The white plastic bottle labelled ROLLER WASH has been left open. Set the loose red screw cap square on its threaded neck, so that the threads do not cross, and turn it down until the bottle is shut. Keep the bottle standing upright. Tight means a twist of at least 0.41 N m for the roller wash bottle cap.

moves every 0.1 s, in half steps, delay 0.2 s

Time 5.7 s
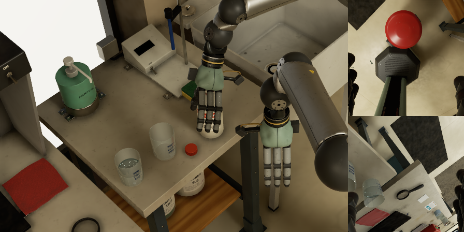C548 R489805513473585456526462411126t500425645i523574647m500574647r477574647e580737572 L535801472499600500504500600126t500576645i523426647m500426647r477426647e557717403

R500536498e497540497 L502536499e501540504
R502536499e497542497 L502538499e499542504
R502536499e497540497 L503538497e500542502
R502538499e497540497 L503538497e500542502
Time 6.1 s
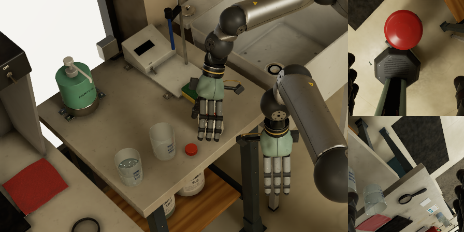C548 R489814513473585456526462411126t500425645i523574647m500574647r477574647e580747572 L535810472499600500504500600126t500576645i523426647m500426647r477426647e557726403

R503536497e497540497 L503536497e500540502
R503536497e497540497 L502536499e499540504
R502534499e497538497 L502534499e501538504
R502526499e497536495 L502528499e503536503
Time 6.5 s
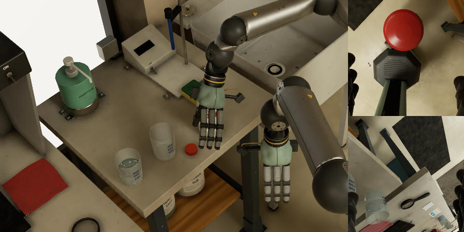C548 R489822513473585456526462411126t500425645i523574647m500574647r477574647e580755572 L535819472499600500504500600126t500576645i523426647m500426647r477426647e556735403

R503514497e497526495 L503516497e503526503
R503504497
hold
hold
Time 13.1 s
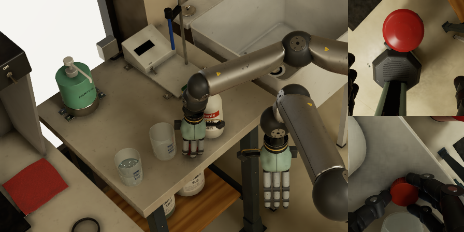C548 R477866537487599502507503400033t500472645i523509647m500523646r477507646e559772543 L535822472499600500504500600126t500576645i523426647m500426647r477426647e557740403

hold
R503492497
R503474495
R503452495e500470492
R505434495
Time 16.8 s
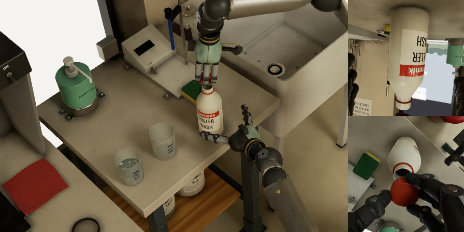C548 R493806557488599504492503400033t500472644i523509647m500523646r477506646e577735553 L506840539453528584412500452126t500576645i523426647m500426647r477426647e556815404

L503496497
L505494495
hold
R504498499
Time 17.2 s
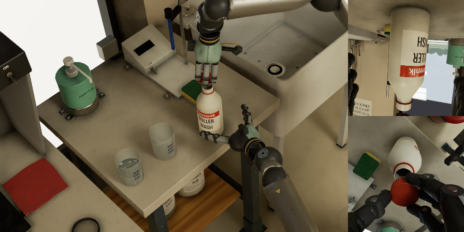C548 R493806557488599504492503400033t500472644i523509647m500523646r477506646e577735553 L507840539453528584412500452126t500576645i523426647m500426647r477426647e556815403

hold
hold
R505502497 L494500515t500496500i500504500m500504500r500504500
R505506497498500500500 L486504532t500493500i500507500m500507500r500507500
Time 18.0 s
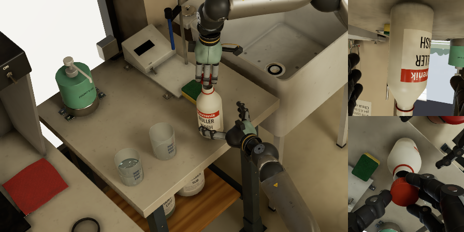C548 R494808558489599503492502400033t500472644i523509647m500523646r477506646e577736554 L503842547454528584412500452115t500567645i523435647m500435647r477435647e558814415

R506506500496500499500 L480500540t500494500i500511500m500511500r500511500
R506504500498500500500 L486498530t500494500i500511500m500511500r500511500
L494496515t500493500i500511500m500511500r500511500
L500496502t500492499i500511500m500511500r500511500
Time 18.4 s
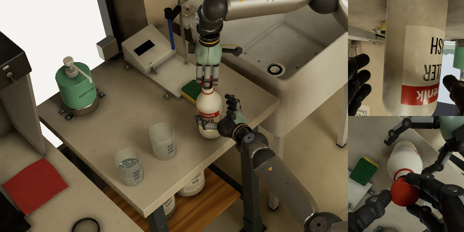C548 R494810559490600500492499400033t500472644i523509647m500523646r477506646e576738555 L498843558454528584412500452094t500559646i523448647m500448647r477448647e562811428

R503498497500500500500 Lt500499500i500511500m500511500r500511500
R503498497 Lt500505500i500511500m500511500r500511500
Lt500496501i500501500m500501500r500501500
Lt500482500i500503499m500504499r500503499
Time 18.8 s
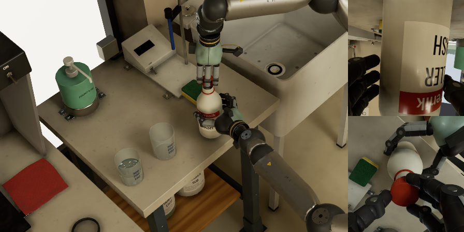C548 R494811559491600500492499400033t500472644i523509647m500523646r477506646e576738554 L497843559454528584412500452077t500556646i523462647m500461647r477462647e562811430

Ri500484492m500484494r500489495 Lt500469497i500508498m500508498r500508498
Lt500471497i500511498m500512498r500511498
Lt500470495i500519497m500521497r500520497
Li500520497
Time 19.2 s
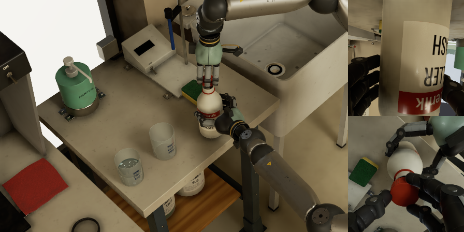C548 R494811559491600500492499400033t500472644i523509647m500523646r477507646e576738554 L497843559453528584413500452072t500549645i523460646m500460647r477460647e562811430

hold
hold
hold
hold
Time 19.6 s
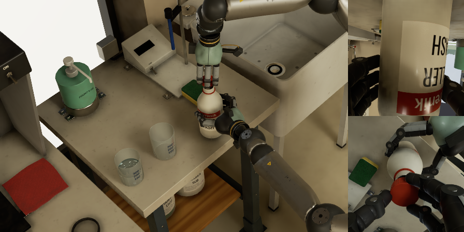C548 R494811559491600500492499400033t500472644i523509647m500523646r477507646e576738554 L497843559454528584412500452071t500550645i523462647m500462647r477462647e562811430

hold
R503506495
R503512495
R503508497
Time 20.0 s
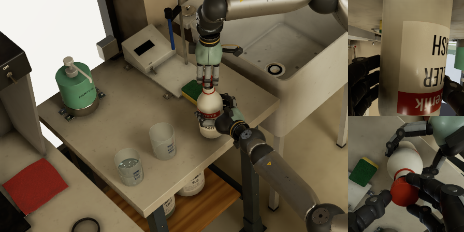C548 R494812558491600500493499400033t500472644i523509647m500523646r477507646e576738555 L497843559454528584412500452071t500551645i523462647m500462647r477463647e562811430

R505502497
hold
hold
R502500499
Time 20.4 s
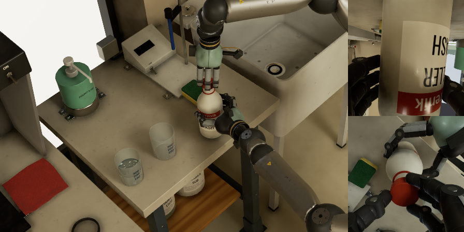C548 R494813558491600500492499400033t500472644i523509647m500523646r477506646e576739556 L497843559454528584412500452071t500551645i523462647m500462647r477463647e562811430

R502502499
R505506497
R505510497
hold
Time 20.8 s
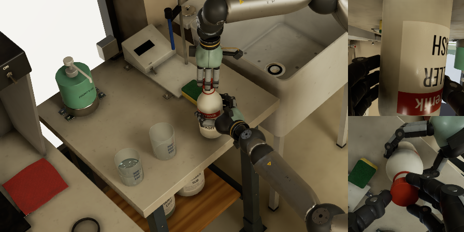C548 R495814558491600500492499400033t500472644i523509647m500523646r477506646e576739556 L497843559454528584412500452071t500551645i523462647m500462647r477463647e562811430

hold
hold
R503504497
R503512497
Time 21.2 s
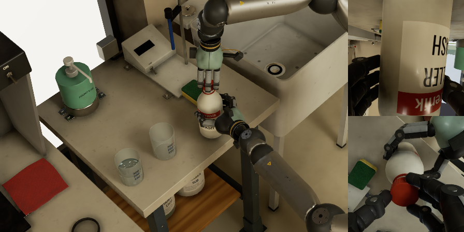C548 R494815558491600500492499400033t500472644i523509647m500523646r477506646e576740556 L497843559454528584412500452071t500551645i523462647m500462647r477463647e562811430

hold
hold
Rt500520494i500488495m500488496r500492497
Rt500507498i500496498m500496499r500497499
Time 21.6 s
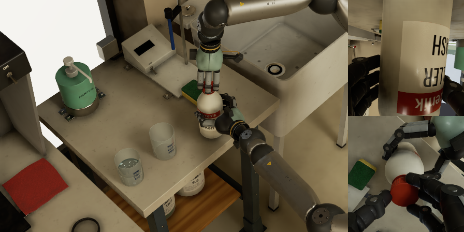C548 R494816558491600500492499400033t500472644i523509647m500523646r477507647e576740557 L497843559453528584412500452071t500550645i523462647m500462647r477462647e562811430

Rt500499500i500501500m500501500r500501500
hold
Rt500499500i500501500r500500499
R505502497m500501500r500500499
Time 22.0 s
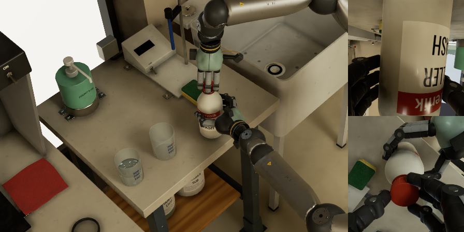C548 R494816558491600500492499400037t500471644i523510647m500525646r477509647e576740557 L497843559454528584412500452071t500550645i523462647m500462647r477463647e562811430

Rt500497500i500503500m500503500r500502500
Rt500493500i500510500m500507500r500509500
Rt500488500i500518499m500510500r500518499
Ri500519499m500510500r500518499
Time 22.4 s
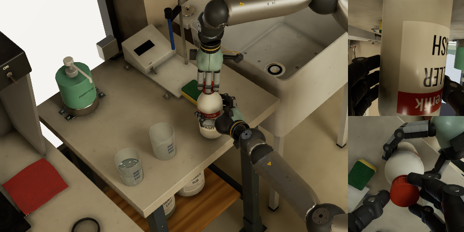C548 R494817558491600500492499400045t500467644i523515646m500529646r477513647e576740557 L497843559454528584412500452071t500550645i523462647m500462647r477463647e562811430

Rt500494500i500519499m500506500r500520499
Rt500498500i500511500r500512500
Rt500501501i500505501m500499501r500507501
R503498497500494500500t500502501r500502501
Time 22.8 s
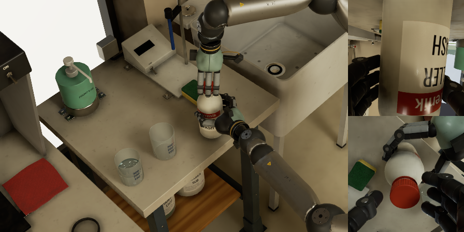C548 R494817558491600500492499400059t500459645i523533646m500536646r477532646e576740557 L497843559454528584412500452071t500551645i523462647m500462647r477463647e562811430

R502498499502486500500t500503500m500497500
R504496499504468501500t500503500m500498500
R504496499506446501500t500503500
R502496499508428502500t500503500e501486488
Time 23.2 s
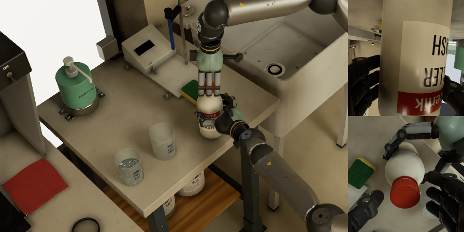C548 R495817558491600500505500400055t500461645i523535647m500534647r477534647e577740557 L497843559454528584412500452071t500551645i523462647m500462647r477463647e562811430

R503496497510416502500
R505496497512408501500e500494494
R504498499512408501500e498504500
R502500499512406501500
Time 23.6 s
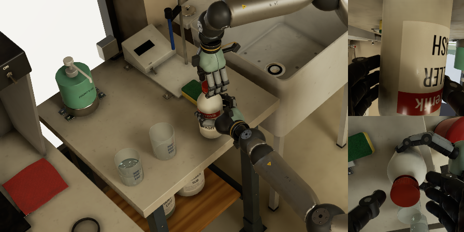C548 R495816559490599501569508428052t500464645i523534647m500534647r477534647e578737556 L497843559454528584412500452071t500551645i523462647m500462647r477463647e562811430

R502498499512408501500e498506501
R503496497512408501500
R505500497512410501500e498506501
R503498497512408501500e496508501
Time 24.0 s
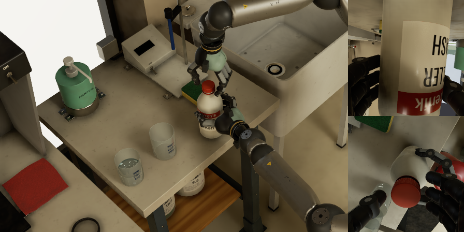C548 R496817559488599502599512490052t500464645i523534647m500534647r477534647e579736557 L497843559454528584412500452071t500551645i523462647m500462647r477463647e562811430

R502498499513408499500
R502498499515410500500e496502499
R503498497515410500500
R505500497513410499500e496508501
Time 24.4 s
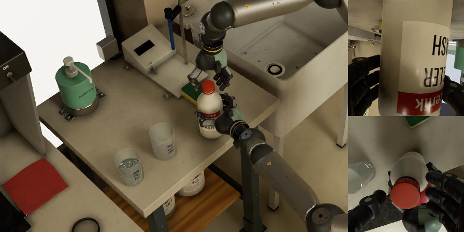C548 R496817560487599503582509557052t500464645i523534647m500534647r477534647e580736558 L497843559454528584412500452071t500551645i523462647m500462647r477463647e562811430

R503500497515408500500e495510503
R504502499515408498500e495510503
R502500499515412498500
R502500499513424499500
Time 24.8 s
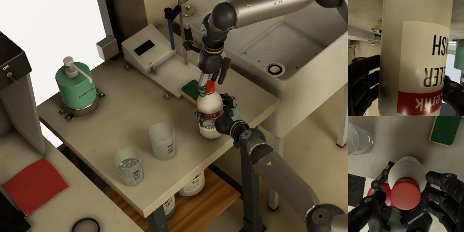C548 R495818560486599504526500597052t500464645i523534647m500534647r477534647e580737559 L497843559454528584412500452071t500551645i523462647m500462647r477463647e562811430

R503498497509444498500
R502498499504472499500
R502498499502492500500
hold
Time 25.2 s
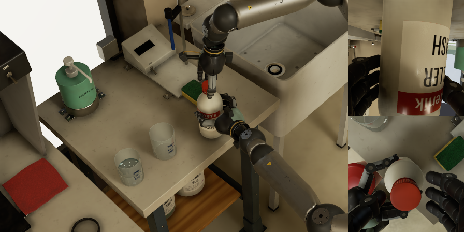C548 R495818560485599505492494599052t500464645i523534647m500534647r477534647e581735558 L497843559454528584412500452071t500551645i523462647m500462647r477463647e562811430

hold
Rt500502500i500498500m500498500r500498500
Rt500505500i500495500m500495500r500495500
Rt500505500i500495500m500495500r500495500
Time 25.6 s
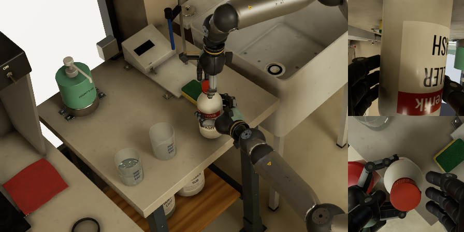C548 R495818561485599505492494599052t500464645i523534647m500534647r477534647e581735559 L497843559454528584412500452071t500551645i523462647m500462647r477463647e562811430

Rt500505500i500495500m500495500r500495500
Rt500505500i500495500m500495500r500495500
Rt500505500i500495500m500495500r500495500
Rt500505500i500495500m500495500r500495500
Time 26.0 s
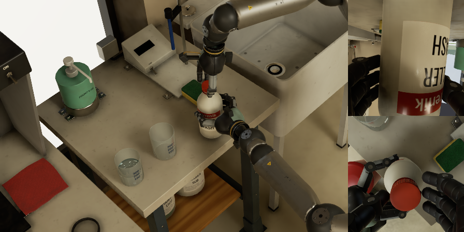C548 R495818561485599505492494599040t500470645i523528647m500527647r477528647e581735559 L497843559454528584412500452071t500551645i523462647m500462647r477463647e562811430

Rt500506500i500495500m500495500r500495500
Rt500500499i500495500m500499500r500495500
R500498498i500495500r500495500
Ri500495500m500500499r500495500
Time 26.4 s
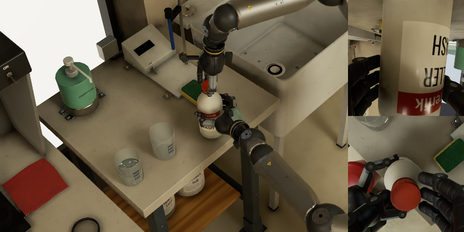C548 R495818560485599505492494599036t500472645i523523647m500526647r477523647e581735559 L497843559454528584412500452071t500551645i523462647m500462647r477463647e562811430

Ri500495500r500495500
R502498499i500495500r500495500
Rt500499500i500495500r500495500
R505500497i500495500r500495500
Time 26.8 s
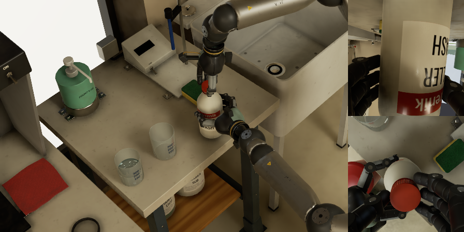C548 R495818561485599505492494599038t500471645i523516647m500526646r477516647e581735558 L497843559454528584412500452071t500551645i523462647m500462647r477463647e562811430

Ri500495500r500495500
Ri500495500r500495500
Ri500494500r500494500
R503498497498506500500t500505500i500497499m500498500r500497499
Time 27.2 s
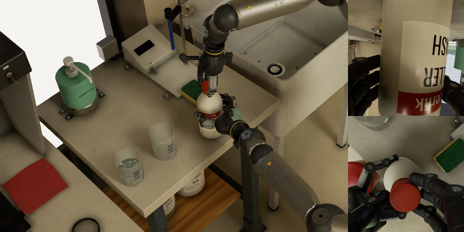C548 R495818561485599505492494599038t500470645i523512647m500526646r477512647e581735559 L497843559454528584412500452071t500551645i523462647m500462647r477463647e562811430

R503500497493538502500t500516496i500493496m500492498r500493496
R503500497489574503500t500526491i500489494m500487497r500489494
R504500499486592505500t500526490i500487494m500487496r500487494
R503498497486594505500t500526490i500485494m500485496r500487495
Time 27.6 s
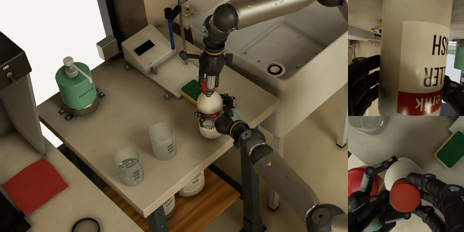C548 R495819560485599504529500596034t500473644i523510646m500524646r477509646e581737560 L497843559454528584412500452071t500551645i523463647m500462647r477463647e562811430

R505498497486596505500
R503498497486594505500i500486494
R503498497484594506500t500526489r500489495
R503496497484594506500
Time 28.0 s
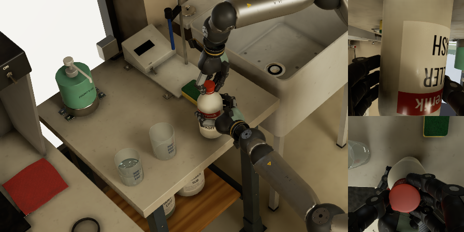C548 R496819560486599506585509552033t500473645i523509646m500524645r477508646e580741562 L497843559454528584412500452071t500551645i523463647m500462647r477463647e562811430

R501496496486594507500e495502497 Lt500468496m500519496
R501498496486594507500t500527489i500488496
R501496496486594507500e499502498
R500498498485594509500e500502500
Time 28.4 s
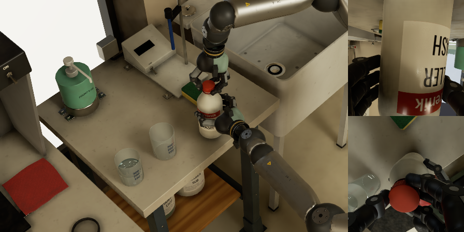C548 R496819559486599506599514492033t500473645i523508645m500523645r477508646e579743562 L497843559453528584412499452071t500551645i523463647m500462647r477463647e562810430

R500498498485594509500
R500498498485594509500e500504502
R500498500485594509500
R500498498487592509500e501500502
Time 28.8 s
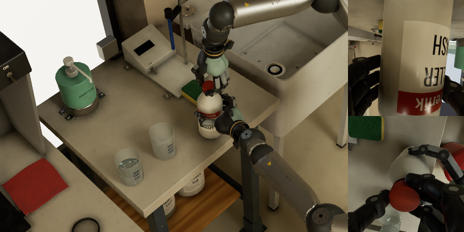C548 R496819558487599505567513427033t500473645i523508645m500523645r477507646e578743561 L497843559453528584412499452071t500551645i523463647m500462647r477463647e562811430

R500500500487594509500i500489496r500491496
R500498500488596507500e500502500
R500500500488596507500
R500500498488594507500e500506502
